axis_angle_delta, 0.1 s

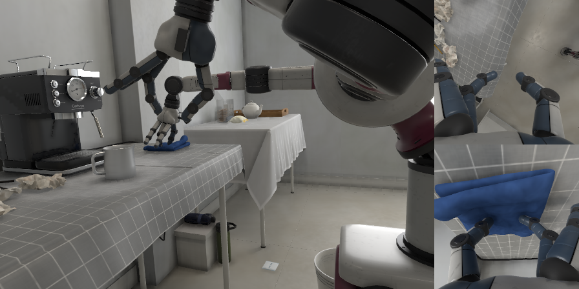R 915 -208 775, 26 2 -97, -1 100 2, 45, tips 0 -33 145, 23 103 129, 0 30 147, -23 103 129. L 519 370 932, 37 -9 -93, -89 -34 -32, 33, tips 0 26 145, 23 -101 131, 0 -24 146, -23 -102 129. Camera 245 823 948, 39 -91 -16, -92 -39 -5

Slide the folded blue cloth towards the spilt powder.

right position: 1.1 0.8 -0.3; rotation: 0.04 -1.00 0.00 4.1; gripper: 4.7; thumb: 0.0 0.0 0.0; index: 0.0 0.0 0.0; middle: 0.0 0.1 0.0; ring: 0.0 0.0 0.0
left position: 0.0 0.0 0.0; gripper: 3.3; thumb: 0.0 0.0 0.0; index: 0.0 -0.2 -0.2; middle: 0.0 0.0 0.0; ring: 0.0 0.0 0.0
